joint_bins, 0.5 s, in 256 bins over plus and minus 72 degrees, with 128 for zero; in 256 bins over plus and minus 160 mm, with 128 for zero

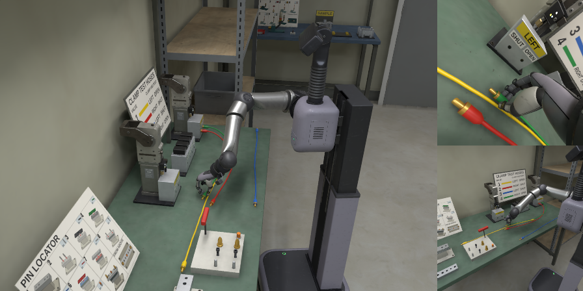R joints 102 -12 55 75 76 73 -60, 512 133 867, 2 0 -100, 90 -44 2, 8, tips 11 25 105, 20 45 105, 7 46 105, -9 34 50. Torso joints 770. Base. Camera 548 1599 1893, -6 -88 -48, -100 6 1

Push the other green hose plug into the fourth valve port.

139 136 132 145 133 136 138 0 128 128 128 128 128 128 128 128 128 128 129 125 128 128 128 128
